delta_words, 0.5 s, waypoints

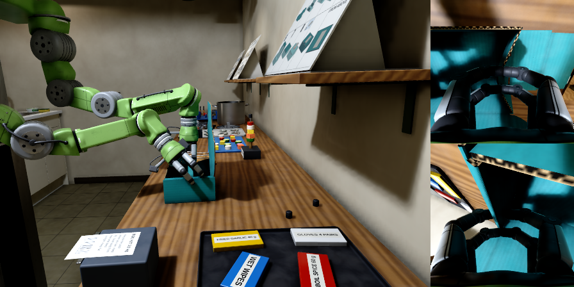R -58 294 828, 66 68 -30, -4 43 90, 8, tips 19 -12 130, 18 11 127, -18 2 130, -18 -8 129. L -106 301 1029, -3 100 0, -5 0 100, 0, tips 18 7 127, 18 -4 127, -18 -6 128, -18 5 128. Base. Camera 361, -1 21 98, 100 3 0

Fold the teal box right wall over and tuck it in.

R left 3 down 25 tipnear 7 tipleft 2 close 8t499515490i500486491m500477483r500530482 L left 5 down 21 away 3 tipleft 1t500489494i500520487m500521486r500479486 B500500500
